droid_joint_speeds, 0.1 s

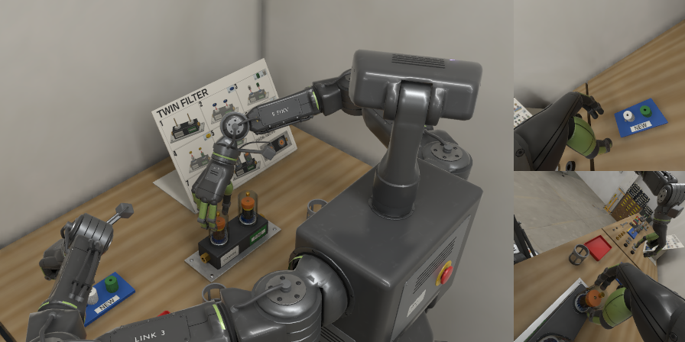R joints 91 30 -103 87 -56 54 119, 462 -32 954, 0 0 -100, -23 97 0, 43, tips 15 18 124, 24 76 125, 6 76 125, -10 40 64, -21 39 58. L joints 86 63 -94 108 53 -64 65, 528 305 970, 0 0 -100, -99 -17 0, 47, tips 15 -16 124, 24 -78 125, 6 -77 125, -10 -40 66, -22 -39 60. Torso joints 455. Base. Camera -261 610 1862, 53 -57 -62, -73 -69 1

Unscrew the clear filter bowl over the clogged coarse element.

[-0.22, -0.59, 0.31, -1.01, 0.33, 1.48, -1.87, 0.73, 0.003, 0.011, -0.001, 0.001, -0.012, 0.000, -0.005, -0.011, -0.002, 0.000, 0.000, -0.011, 0.000, 0.000, 0.000, 0.00, 0.00, 0.00, 0.00, 0.00, 0.00, 0.00, 0.51, 0.000, 0.000, 0.000, 0.000, 0.000, 0.000, 0.000, 0.000, 0.000, 0.000, 0.000, 0.000, 0.000, 0.000, 0.000, 0.000, 0.000, 0.000, 0.00]
